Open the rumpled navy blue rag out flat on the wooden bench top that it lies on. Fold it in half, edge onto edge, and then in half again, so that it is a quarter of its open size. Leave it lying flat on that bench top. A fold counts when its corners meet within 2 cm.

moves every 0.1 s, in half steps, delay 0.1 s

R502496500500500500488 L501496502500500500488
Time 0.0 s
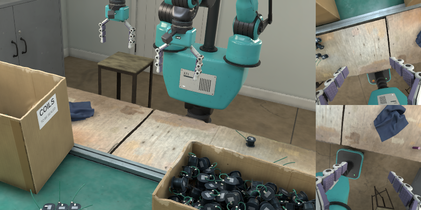C527 R464619620500600500408500540116e525509691 L522613533500600500408500540116e580520617

R487498495500504500500 L484498517500506502500
R465498483500510498476 L456498539499518504476
R445502472500514498500 L431502557499526506500
R434504466502518499490 L415504570496532507490
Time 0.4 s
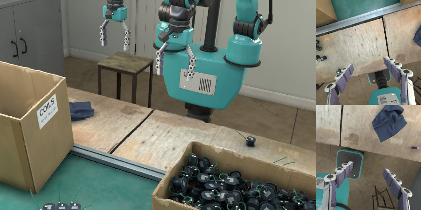C527 R461619618501600500410500543092e523509689 L518613536499600500411499545092e579520618

R430508465502518499500 L410508575496534507500
R428510464502518499488 L407510576496534507488
R428512464502518499500 L407514576498534508500
R427516462502518499490 L407520578498534508490
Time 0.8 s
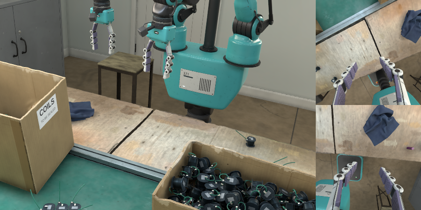C527 R449620612502600502414501552070e514510679 L503615548495600498421497561070e576519622

R427520462502520499500 L405524578496532507500
R425524461502520500491 L405528580496532507491
R425526461502518500500 L405530580496532509500
R425530461502518500493 L405534580496532509493
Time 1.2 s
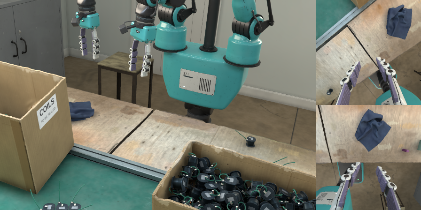C527 R436624606504600503421501561051e503513670 L487620560491600497434496575051e571521625

R425534459502518499500 L404538582496532507500
R425536459500518498494 L402542581494532507494
R424540459500516500500 L402546581494530507500
R423542461502516500497 L404550582494528507497
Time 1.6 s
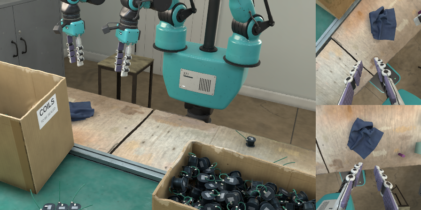C527 R423630599505600504427501569037e491520660 L471627573487599496449496586037e563524627

R425544461502516500500 L404552582496528507500
R427548462502514500500 L405554580496526507500
R429552462502514500500 L410558575497524505500
R434558466502512500496 L415566570495522505496
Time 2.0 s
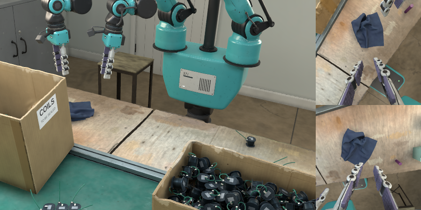C527 R411638593506600505434501575034e480529652 L454636586483598496462498593034e554529629

R442560469500510500500 L425570562495520505500
R451560474500508500500 L435570556497516503500
R458556478500508500500 L445566548497514503500
R464552479 L453560542497510503500
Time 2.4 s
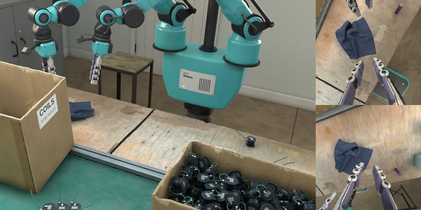C527 R401649588507600505438501578030e471540646 L442648597481598495473499596030e543537631

R475540486500504502500 L466544531498508501500
R485522492500502502500 L481524518500504502500
L494508509
hold
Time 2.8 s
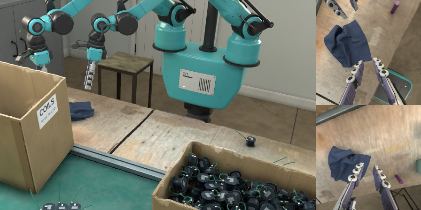C527 R396656585507600505440500580030e466548642 L436655601480598495477500597030e537544632

hold
hold
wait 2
R504492501 L504494501
L506492501
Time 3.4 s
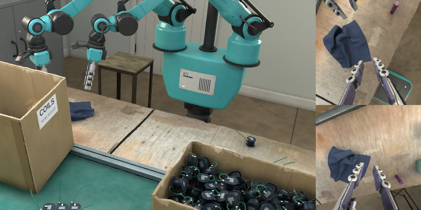C527 R396656585507600505440500580030e466549642 L436655601480598495477500597030e537544632

R504492501
hold
hold
hold
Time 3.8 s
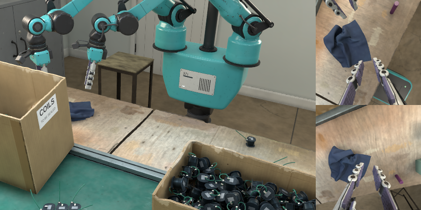C527 R396655585507600505440500580030e466548642 L436655601480598495477500597030e537544632

R502516499 L500518500
R503538497 L498538501
R503554497 L496554501
R501560496 L496560501
R502558499 L500558500
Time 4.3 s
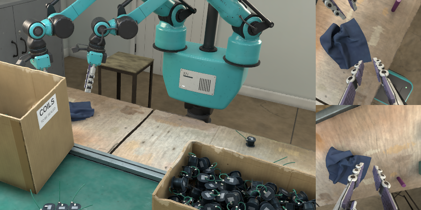C527 R396660585507600505440500580030e465551641 L436660601480598495477500597030e535547632

R502554499 L502556500
R502548500 L502546500
R502538500500500500494 L502538500500500500494
R507522496 L503522495
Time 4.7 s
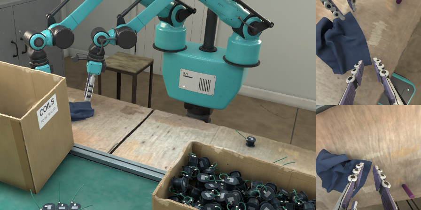C527 R396670584507600505440500580030e463557639 L435670601479598495477500597030e532553631

R510508492500500500484 L507510489500500500483
R513500489 L506502485
R511502488500500500493 L506502485500500500494
R509502490500500500493 L503502488500500500494
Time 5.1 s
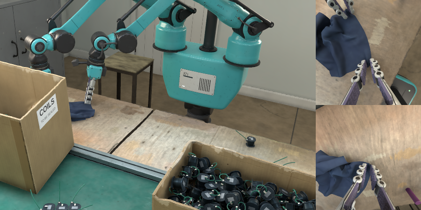C527 R397673583507600505440500580013e462559638 L436673600479598495477500597013e531555629

R508502494500500500495 L502502492500500500495
R507502496 L501502494
R505498495 L503498495
R505484495 L503484495
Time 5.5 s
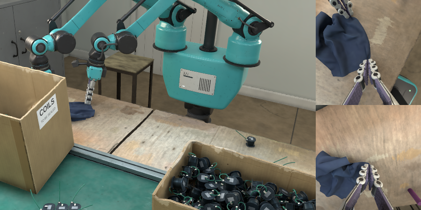C527 R398673582507600505440500580002e463559637 L436673598480598495477500597002e531555629

R505466497500502500500 L505466497500502500500
R513442505500508502500 L515442499498506500500
R525422514500514502500 L531422499499510498500
R541406524501526504500 L552408498497514495500
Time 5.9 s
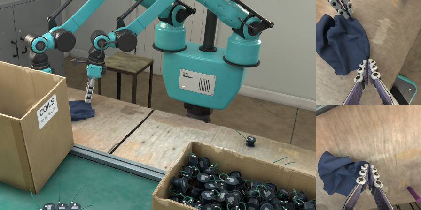C527 R399670581507600505441500581002e464556638 L437669598480598495478500597002e533552629

R554398532501534504500 L569400494498520493500
R565396536501542504500 L580396493498524491500
R573396540501546504500 L586396492498528489500
R576398543501548504500 L588400493498530489500
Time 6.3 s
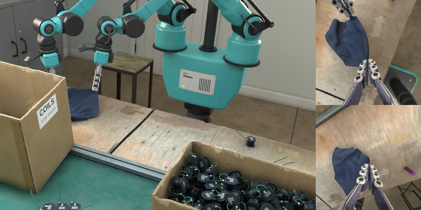C527 R406654586505600504455499590002e472541644 L446654597483598496487502599002e542540630

R577404546501548504500 L588404493498530489500
R577408546499548504500 L587408490498528489500
R580410544499548504500 L585412490498528489500
R582412545499548504500 L585414490498530489500
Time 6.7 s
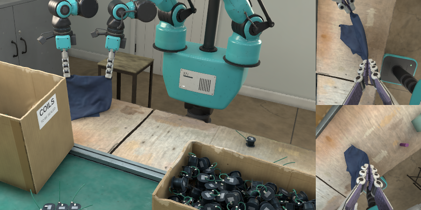C527 R418639593503600503481498598002e484526653 L460639595488599497504503600002e554528632

R584414545500548502500 L583416489500530490500
R584418545500546502500 L580418491500530490500
R582422543500544502500 L576422492500528490500
R579428540500542502500 L570428492500526490500
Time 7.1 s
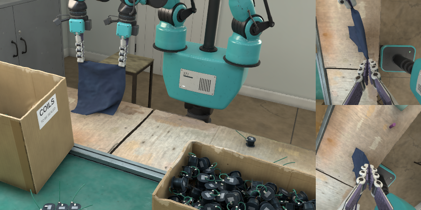C527 R432625600502600501508498600002e498516664 L473625593493600499521503598002e565520635

R575434537500540502500 L565434493500524492500
R568440535500538502500 L558442491500522492500
R560448531498532501500 L551450494501520494500
R542466521500522502500 L536464496
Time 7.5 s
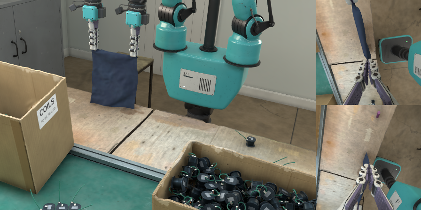C527 R444614606501600501531499595002e511511676 L484614592498600500534501594002e574516638

R524480512
L509492498500502498500
L502496499
hold
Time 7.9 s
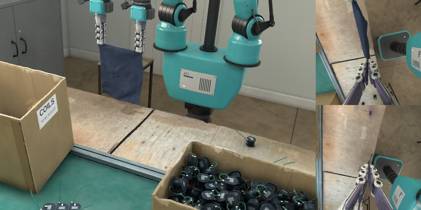C527 R449610608500600500540500592002e516509681 L488610591499600500540500592002e578514639

hold
hold
hold
R504498501 L503498503
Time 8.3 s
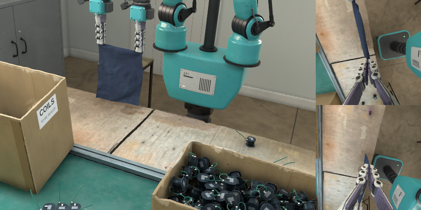C527 R449610608500600500540500592002e516509681 L488610591500600500540500592002e577514639

hold
hold
hold
hold
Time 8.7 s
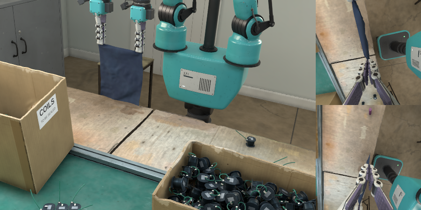C527 R449610608500600501540500592002e516509681 L488610591500600500540500592002e577514639

hold
hold
hold
hold
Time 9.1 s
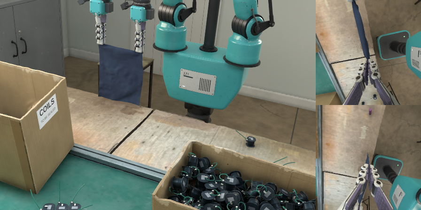C527 R449610608500600501540500592002e516509681 L488610591500600500540500592002e577514639

hold
hold
hold
hold
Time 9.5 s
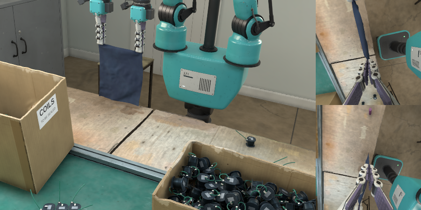C527 R449610608500600500540500592002e516509681 L488610591500600500540500592002e577514639

hold
hold
hold
hold
hold
